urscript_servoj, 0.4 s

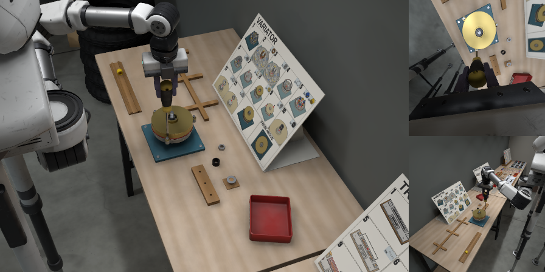R joints -95 104 66 129 64 99 60, 537 154 1095, 0 0 -100, 99 -15 0, 31. Torso joints 668. Base. Camera 248 -831 1982, 26 64 -72, 93 -36 3
servoj([-1.6627, 1.8065, 1.1597, 2.2436, 1.1241, 1.7286, 1.0545])
rq_move(183)
set_torso([0.668])
set_base([0.000, 0.000, 0.0000])

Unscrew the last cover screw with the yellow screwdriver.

servoj([-1.6514, 1.7957, 1.1681, 2.2509, 1.1366, 1.7275, 1.8734])
rq_move(254)
set_base([0.000, 0.000, 0.0001])
